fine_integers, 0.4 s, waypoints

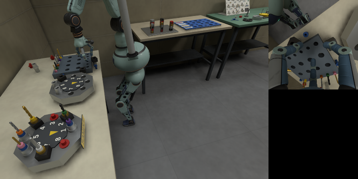R 242 215 985, -6 -7 -100, 79 60 -9, 64, tips 0 -40 146, 34 20 147, -35 20 147. Base. Camera -53 1188 1437, -3 -77 -63, -100 8 -5
24219,21461,98510,-13877,-27872,1455,6366,0,-3980,14622,3438,2002,14674,-3458,1990,14702,0,0,0

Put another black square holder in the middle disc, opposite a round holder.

21224,12827,96195,-14689,-27471,1891,6361,0,-3977,14625,3435,1981,14608,-3505,2004,14672,-7,2,0
